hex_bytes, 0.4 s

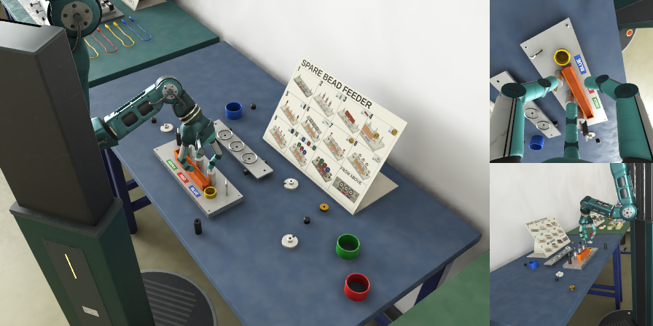R -140 949 1013, -2 100 2, -94 -2 34, 46, tips 0 -32 153, 27 15 152, -27 16 152. Base. Camera 1078, -1 69 73, 100 1 0

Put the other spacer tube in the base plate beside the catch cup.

C2A66E899816806A02AFF800800800800800800800800800800800800
